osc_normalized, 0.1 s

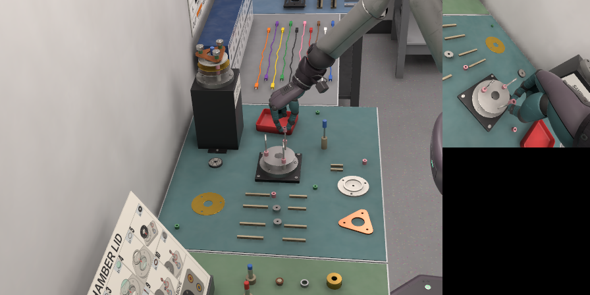R 557 -88 132, 0 0 -100, 92 39 0, 1, tips 16 36 124, 17 58 126, 7 45 63, -10 43 56, -22 42 51. Base. Camera 308 1378 1180, 23 -77 -60, -97 -23 -8

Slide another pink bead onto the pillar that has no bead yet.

[0.000, 0.000, -0.009, 0.000, 0.000, 0.000, 0.99, 0.000, 0.000, 0.000, 0.000, 0.000, 0.000, 0.000, 0.000, 0.000, 0.000, 0.000, 0.000, 0.000, 0.000, 0.000, 0.000, 0.000, 0.000]
